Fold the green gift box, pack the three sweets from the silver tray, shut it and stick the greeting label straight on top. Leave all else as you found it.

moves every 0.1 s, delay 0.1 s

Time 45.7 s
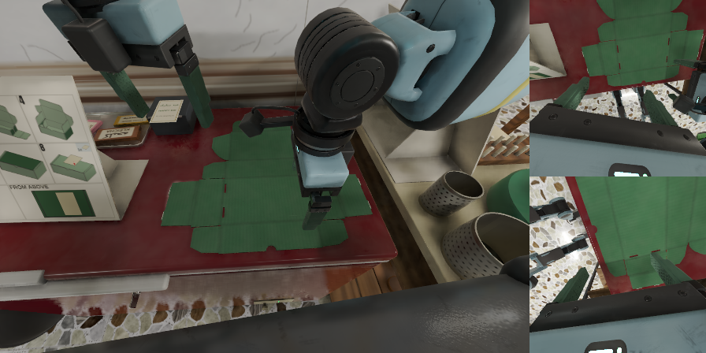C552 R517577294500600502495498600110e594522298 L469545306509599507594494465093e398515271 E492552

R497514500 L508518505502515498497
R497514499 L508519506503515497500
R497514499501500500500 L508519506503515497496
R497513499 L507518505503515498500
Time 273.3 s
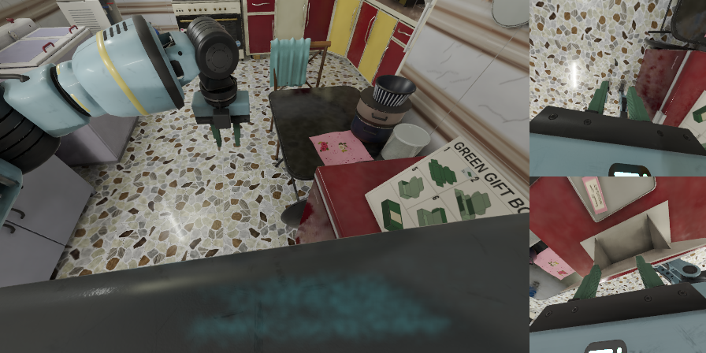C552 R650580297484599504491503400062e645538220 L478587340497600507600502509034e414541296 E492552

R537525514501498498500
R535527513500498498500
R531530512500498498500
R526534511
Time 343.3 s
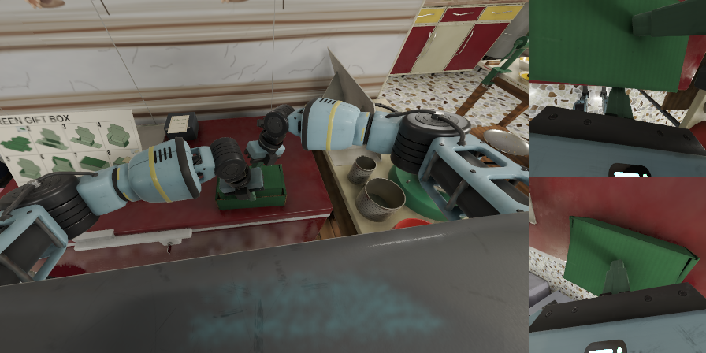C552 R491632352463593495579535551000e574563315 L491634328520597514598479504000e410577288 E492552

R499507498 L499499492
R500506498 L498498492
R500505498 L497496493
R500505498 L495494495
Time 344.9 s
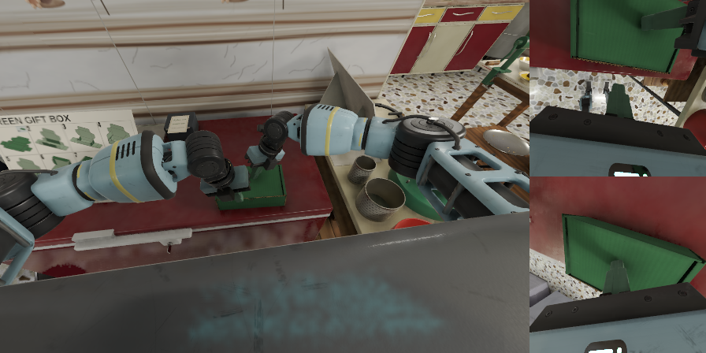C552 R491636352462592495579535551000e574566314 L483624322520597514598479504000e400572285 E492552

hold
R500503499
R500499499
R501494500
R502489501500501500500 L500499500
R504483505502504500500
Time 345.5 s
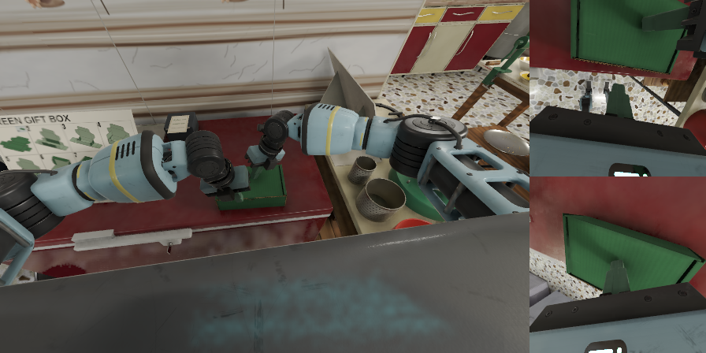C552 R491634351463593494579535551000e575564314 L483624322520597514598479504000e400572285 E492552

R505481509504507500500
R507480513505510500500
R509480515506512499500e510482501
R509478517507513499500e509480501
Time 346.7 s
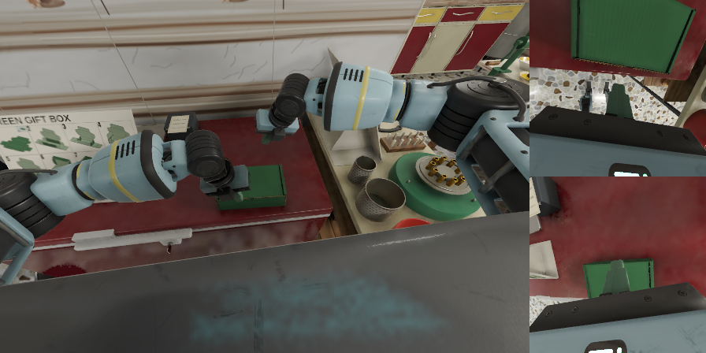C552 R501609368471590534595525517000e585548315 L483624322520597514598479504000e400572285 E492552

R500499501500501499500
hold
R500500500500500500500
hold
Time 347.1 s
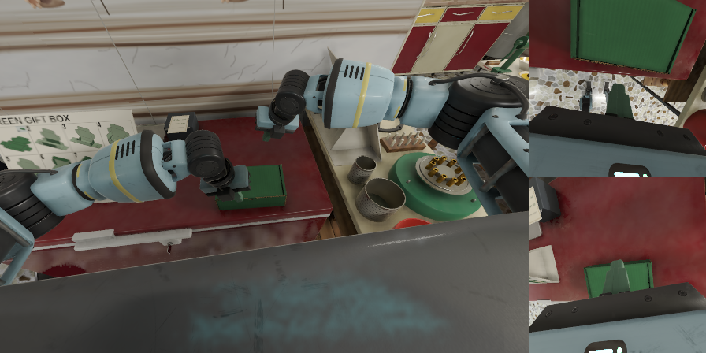C552 R501608369472590534596524515000e585548315 L483624322520597514598479504000e400572285 E492552

L500501502501500500500
L498501507503500501500
L496502513505501502500
L494502520507502502500
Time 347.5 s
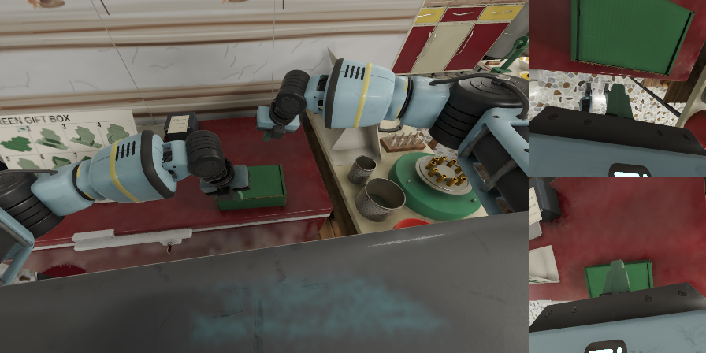C552 R501608369472590534596524515000e585548315 L482624324519597517598480503000e400572286 E492552

R500501500 L492503527510502503500e500505499
L488503534513502504500e501507498
L485503538515503506500e501507498
L481500544518504508500e501505498
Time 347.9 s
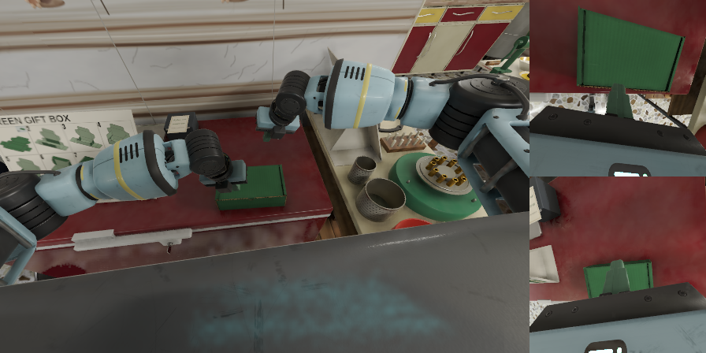C552 R501608368472590534596524515000e585548315 L478625337515594531599485497000e400573285 E492552

L478500545519504510500e501506498
L474498547519505513500e501507498
L469497548520505516500e502508498
L466494547520506518500e501507497
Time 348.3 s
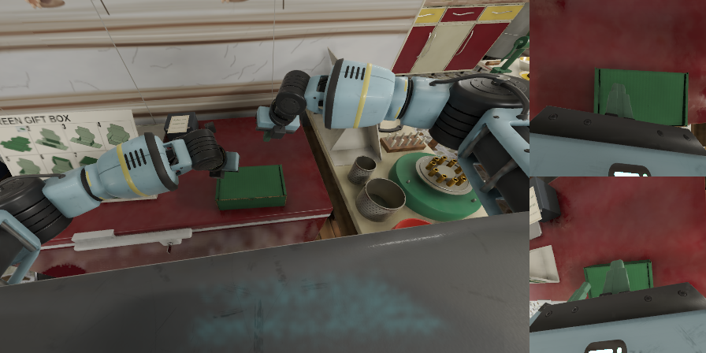C552 R501608368472590534596524515000e585548315 L467625356503583555599505488000e401576284 E492552

L464491545520506520500e501507497
L462489542519506523500e502508497
L462488538518506526500e502509497
L463485534516506528500e502508497
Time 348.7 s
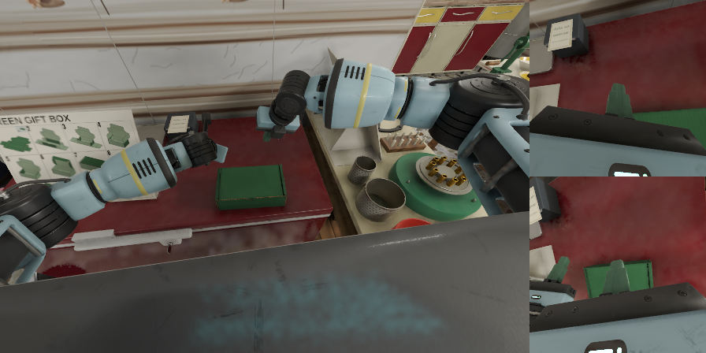C552 R501608369472590534596524515000e585548315 L452621376486562577591539485000e402579283 E492552

L464486529514505528500e502509497
L466485525513505529500e502508497
L470486520511504529500e502508497
L473486516509504529500e502507497
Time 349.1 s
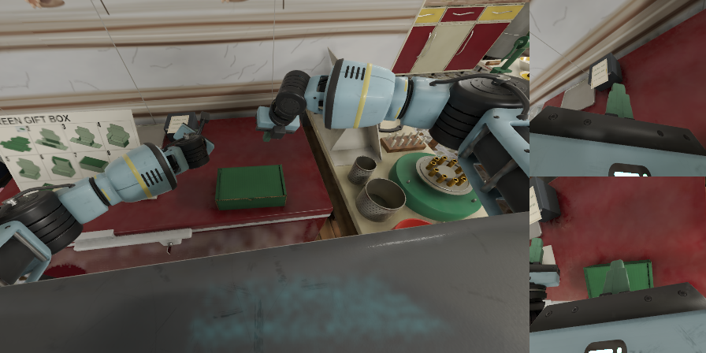C552 R501608368472590534596524515000e585548315 L436615388471536589564576490000e402582282 E492552

L477488513507503528500e502507497
L480489510506503526500e502506497
L484493507505502523500e501506497
L486492506504502521500e501504498
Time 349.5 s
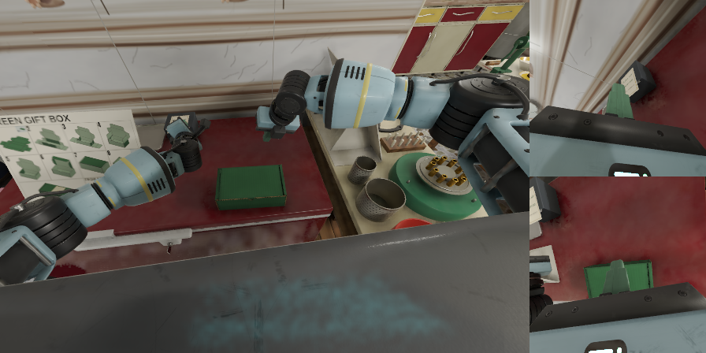C552 R501608369472590534596524515000e585548315 L427610393465514593528596497000e403585281 E492552

L490496504502501518500e501504498
L492495503502501514500e501503499
L495498502501501510500e501503499
L496498501501500506500
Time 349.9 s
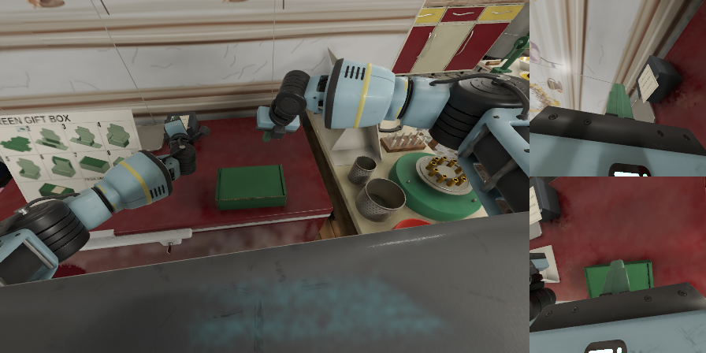C552 R501608368472590534596524515000e585548315 L422608395465502594504600500000e403586280 E492552

L499499500501500503500
L500500500
hold
hold
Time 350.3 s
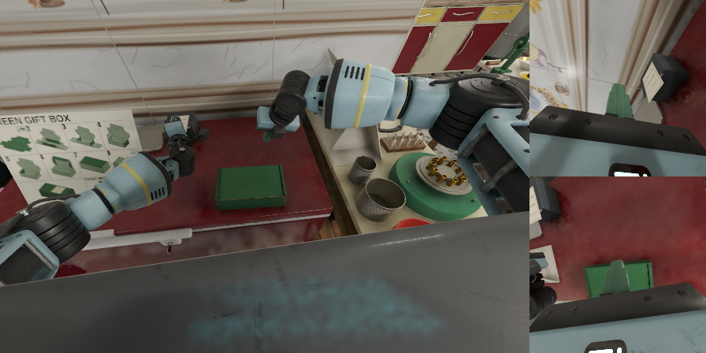C552 R501608369472590534596524515000e585548315 L422608395465499594499600501000e403586280 E492552

R500499500 L500501500
R500497500 L500506500499500500500e501512497
Re503500505 L500513499e502524495
R500500500e505504508 L501519499499500500500e501532494
R500497501501500500500e506507509 L500516500500500500500e499535496
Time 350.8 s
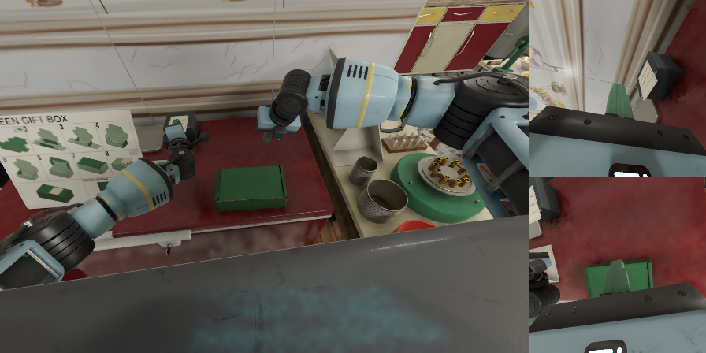C552 R502606365472590534596524515000e586546313 L422611391465501594500600499000e405593274 E492552

Re506511510 L500517500500500500500e499538496
Re506512510 L500517500e500539496
Re505513510 L500514500e501539496
R499498500e504514509 L500513500e503538496
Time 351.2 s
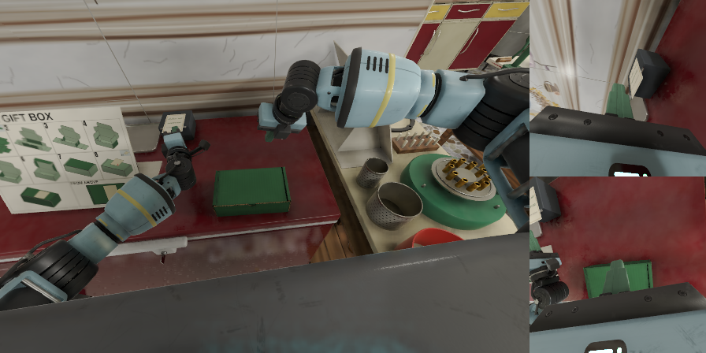C552 R503596356472589535596524516000e590543308 L424610382465502594500600498000e406600263 E492552

R500500500e503513507 L500513500e505535497
Re502511506 L500510501e506530497
R500500500e501510504 L500507501501500500500e508526497
R499501500e500507503 L500504500502500500500e509521496
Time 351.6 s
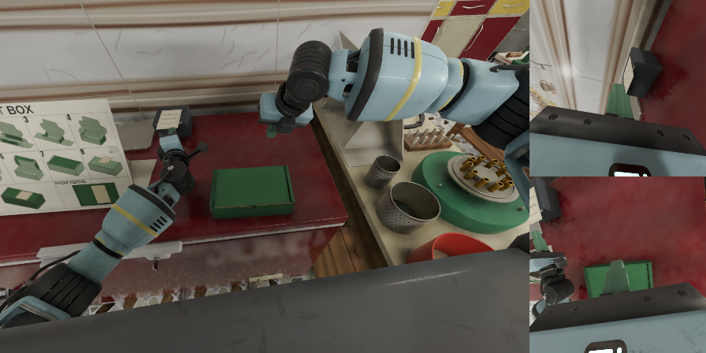C552 R504587350472589535596524516000e592539305 L424606377465501594500600499000e409605256 E492552

R499502500e500504502 Le511515496
R500501500 L500500500
hold
L500501500
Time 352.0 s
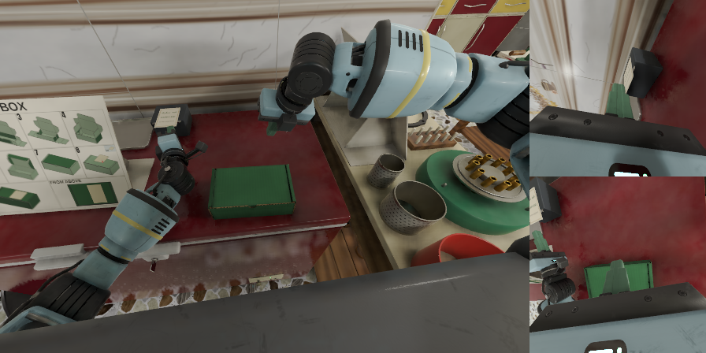C552 R504586349472589535596524516000e592538305 L425604376465500594500600500000e412607254 E492552

hold
hold
L497504503500500500514
L494507507
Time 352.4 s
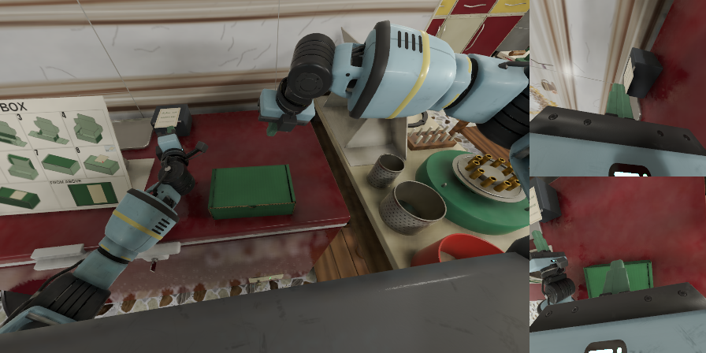C552 R504586349472589535596524516000e592539305 L424605376465500594500600500003e412607255 E492552

L491509512
L488511515499500500510
L486513515
L487512514499500500504
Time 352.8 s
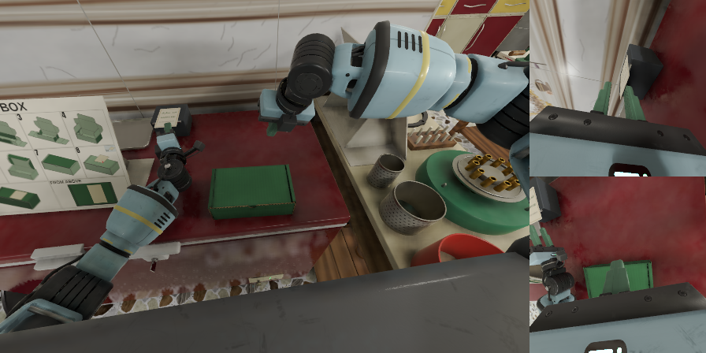C552 R504586349472589535596524516000e592539305 L419609382465500594500600500024e413605258 E492552

L488510514
L490507513
L492505512
L494503511
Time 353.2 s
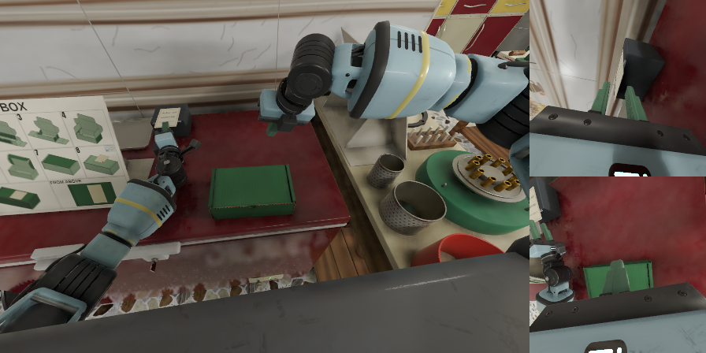C552 R504586349472589535596524516000e592539305 L415612388465501594500600499028e415602263 E492552

L495502510
L495502509
L496501507
L498501505
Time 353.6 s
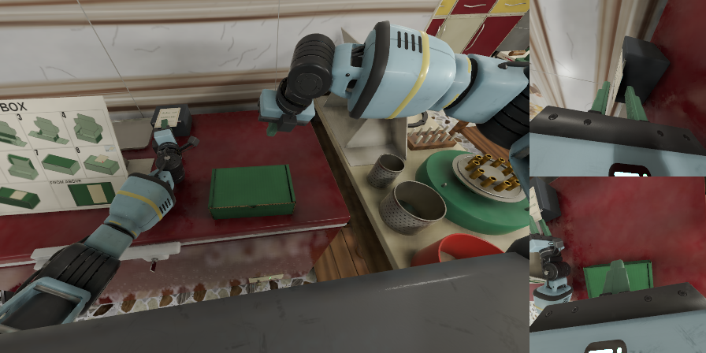C552 R504586349472589535596524516000e592539305 L413613392465501594500600499028e417599266 E492552

hold
hold
hold
L500500500500500500488
L499500501
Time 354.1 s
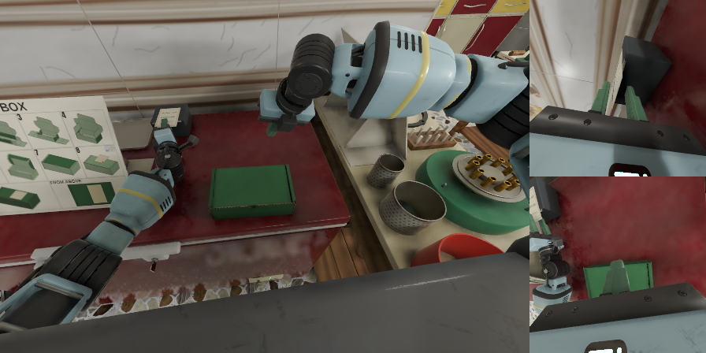C552 R504586349472589535596524516000e592539305 L412613393465501594500600499028e418599267 E492552

L499500501500500500479
L500500501
hold
hold
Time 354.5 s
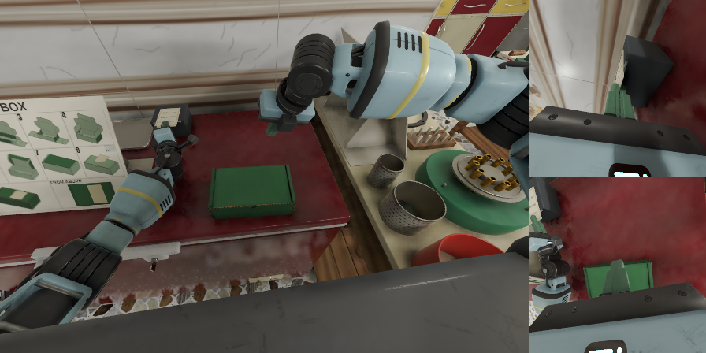C552 R504586349472589535596524516000e592539305 L412612393465500594500600500000e418598267 E492552

hold
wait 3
L501501500
L501500500498500500500
L501499500496500499500
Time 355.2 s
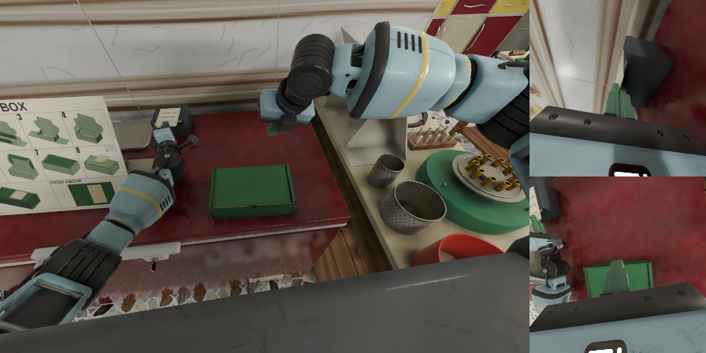C552 R504586349472589535596524516000e592539305 L412612393465501594500600499000e417599267 E492552

L501497500495500499500
L500496500495500499500
L500495500495500500500
L500495500496500500500
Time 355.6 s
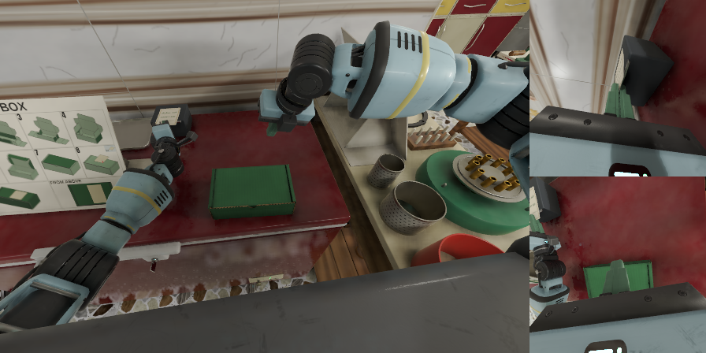C552 R504586349472589535596524516000e592539305 L412611393465509593501600491000e416598267 E492552

L500494500496500499500
L500494499496500499500
R500500500 L500494499497500500500
L500496499497500500500
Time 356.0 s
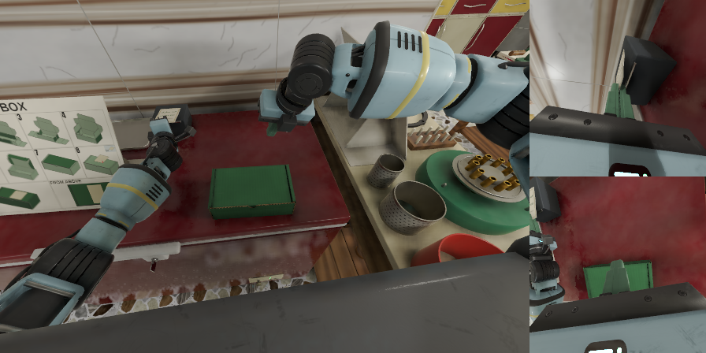C552 R504586349472589535596524516000e592539305 L412609393465514593501599486000e414597267 E492552

L500495500
L500495499499500500500
L500495499499500500500
L500495499
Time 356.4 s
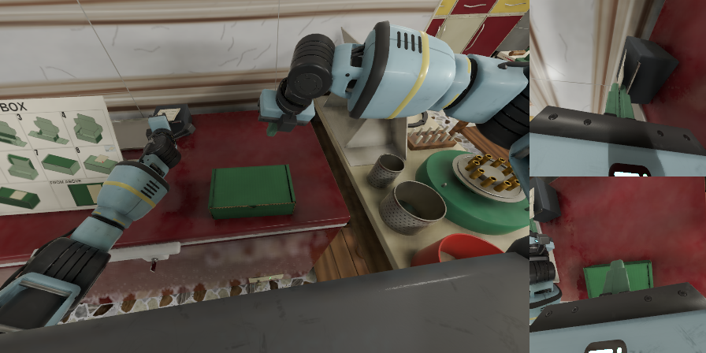C552 R504586349472589535596524516000e592539305 L412606392466516592502599483000e413596267 E492552

L500494499
L500495498499500500500
L499496499
L500497500
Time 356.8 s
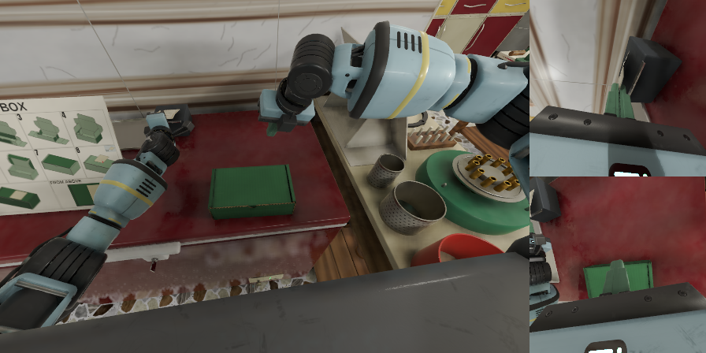C552 R504586349472589535596524516000e592539305 L412604392466517592502598482000e412596267 E492552

L500498500
hold
hold
L504498499501500500500
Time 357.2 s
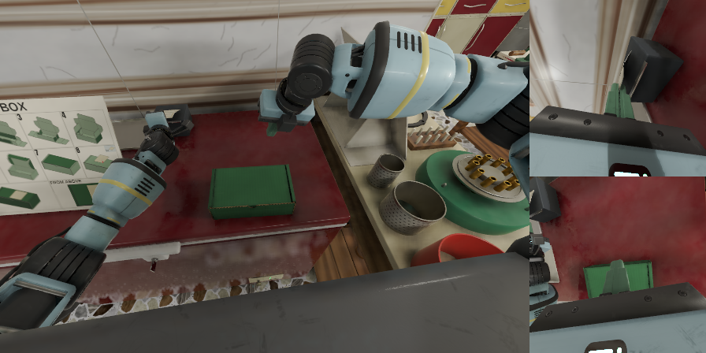C552 R504586349472589535596524516000e592539305 L412604392466517592502598482000e411596267 E492552

L508495498503500500500
L513494497504500500500
L516493496505500500500
L518491493505500500500
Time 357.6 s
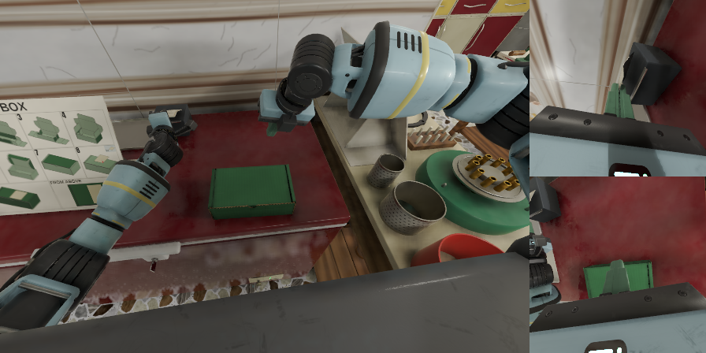C552 R504586349472589535596524516000e592539305 L417601391466512593502599488000e414598266 E492552

L518491490504500500500
L519491486503500501500
L520491483
L521492482501500500500
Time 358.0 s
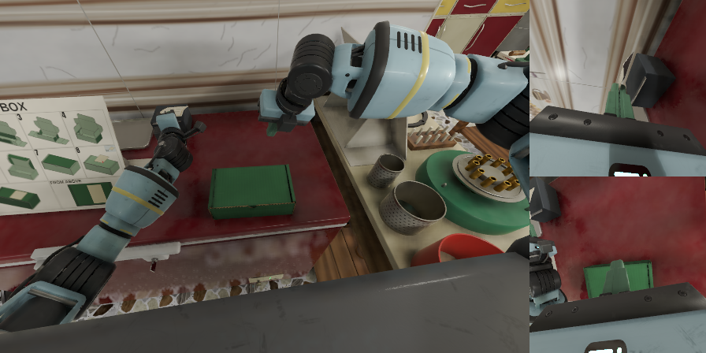C552 R504586349472589535596524516000e592539305 L426597385466508594501600492000e415602263 E492552

L521491482
L519493483501500500500
L516493485502500500500
L512495488
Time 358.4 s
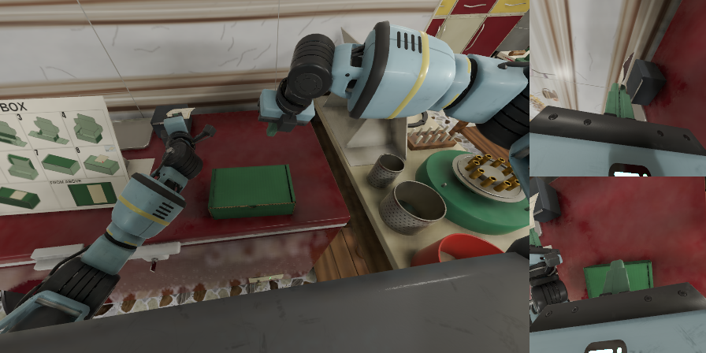C552 R504586349472589535596524516000e592539305 L434594377466506594501600494000e416605260 E492552

L507496492
L503498496
L501500499
hold
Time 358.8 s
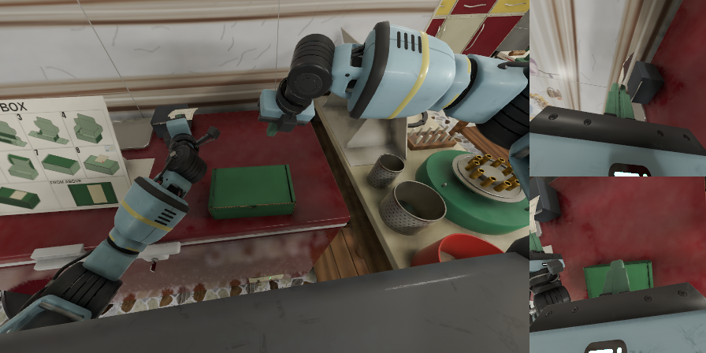C552 R504586349472589535596524516000e592539305 L436593375466506594501600494000e417606259 E492552

hold
B499500500
B491498500
B478494500
B463490499
B452488499
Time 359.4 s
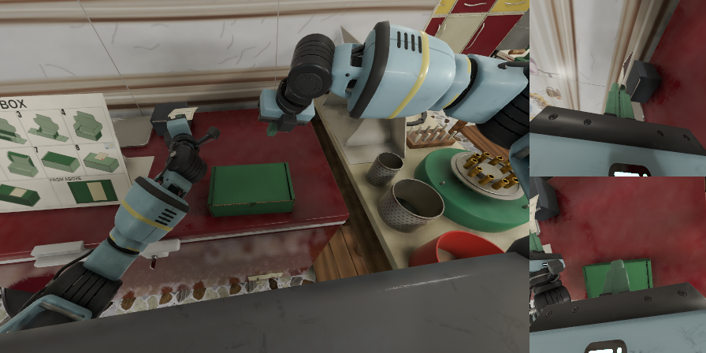C552 R504587349472590534596524515000e594538301 L436594375466506594501600494000e419606255 E492552

B448487499
B449488500
B457490500
B470492500
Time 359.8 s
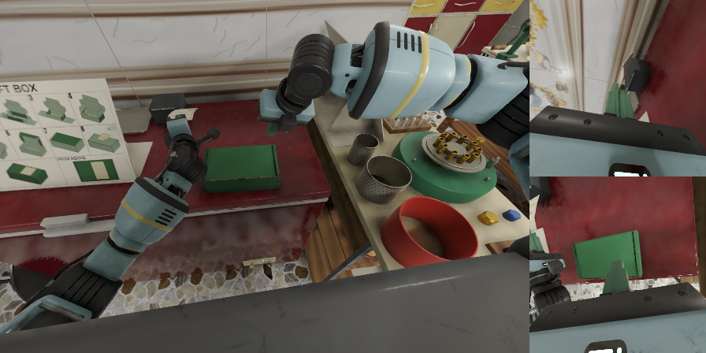C552 R504586349472589535596524516000e593539303 L436593375466506594501600494000e417606257 E492552

B485496499
R499502504499500500500
hold
hold
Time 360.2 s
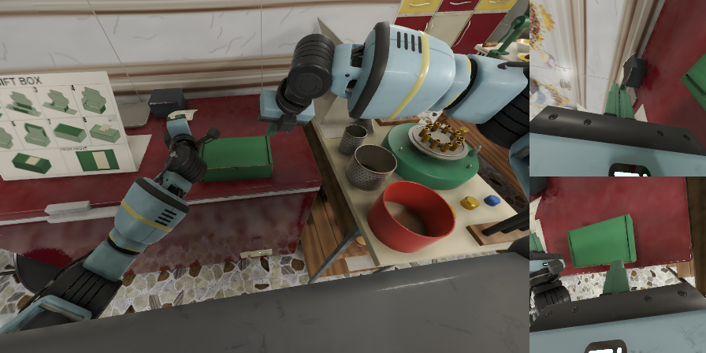C552 R504586349472589535596524516000e592539305 L436593375466506594501600494000e417606259 E492552

hold
hold
hold
R500501501
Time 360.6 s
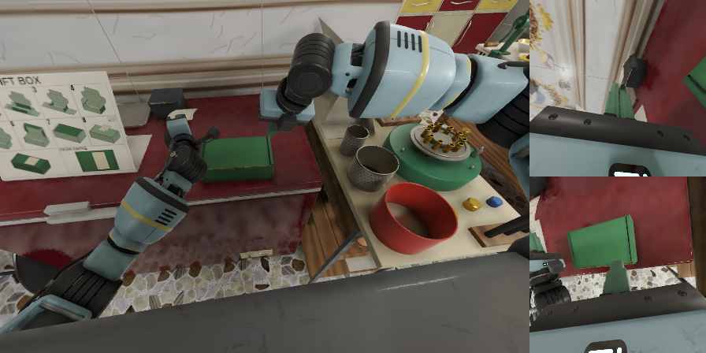C552 R504586349472589535596524516000e592539305 L436593375466506594501600494000e417606259 E492552

hold
hold
R499500503500500499500 L505501496
R497500507500500498514 L511502491
